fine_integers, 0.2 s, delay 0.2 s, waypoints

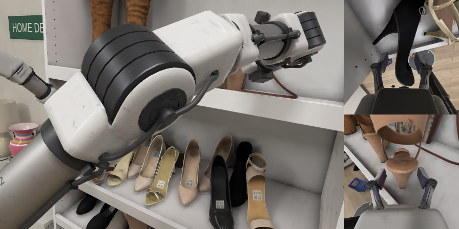R 666 -426 1597, 67 64 -37, 69 -72 1, 77. L 619 208 1201, 17 0 -99, -31 -95 -5, 65. Camera 44 -607 1630, 84 49 -24, 52 -85 7
66571,-42645,159688,-21346,-8676,-14535,7691,61864,20846,120106,-30628,5018,-2549,6521

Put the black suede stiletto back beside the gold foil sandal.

61631,-47374,162147,-21342,-8706,-14539,7688,62379,20711,117265,-30566,4927,-828,6522
